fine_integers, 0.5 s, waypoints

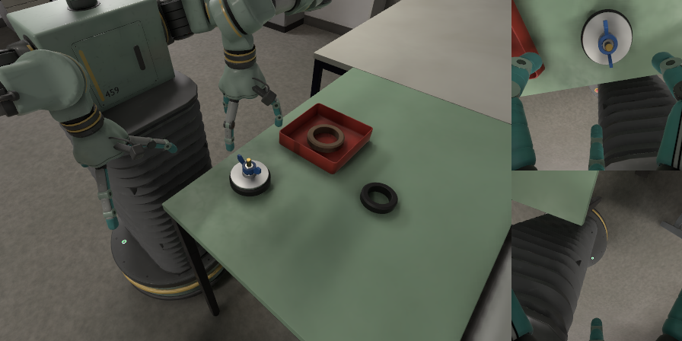R 325 -151 130, 2 10 -99, -18 -98 -10, 142, tips 0 -109 127, 95 55 129, -96 55 129. L 402 115 158, 1 0 -100, 34 -94 0, 134, tips 0 75 147, 65 -38 147, -65 -38 147. Camera 804 -247 582, -49 47 -73, 72 69 -3
32510,-15113,12954,-30262,2715,-193,14210,0,-10928,12740,9550,5504,12867,-9559,5490,12864,40227,11505,15767,30945,5357,78,13423,0,7530,14674,6474,-3754,14654,-6501,-3781,14679

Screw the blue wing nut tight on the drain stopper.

32604,-15011,12925,-30284,2721,-178,14210,0,-10966,12676,9579,5514,12840,-9584,5500,12841,39237,12375,16899,30979,5362,2,13419,0,7595,14650,6505,-3775,14643,-6501,-3798,14665
